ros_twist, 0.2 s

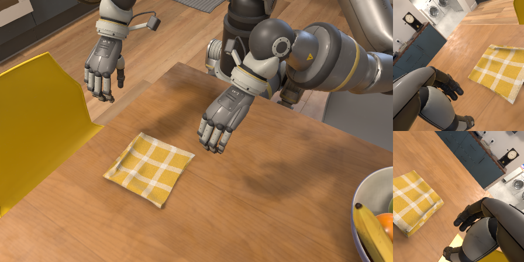R 605 -55 874, 0 0 -100, 98 21 -1, 35, tips 12 16 104, 18 63 105, 3 63 105, -11 64 102, -24 65 92. L 592 198 876, 0 -1 -100, -97 25 0, 35, tips 12 -15 105, 18 -63 105, 3 -63 105, -11 -63 102, -23 -65 92. Camera 944 364 1338, -56 -34 -76, -54 84 2

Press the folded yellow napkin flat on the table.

finished: true
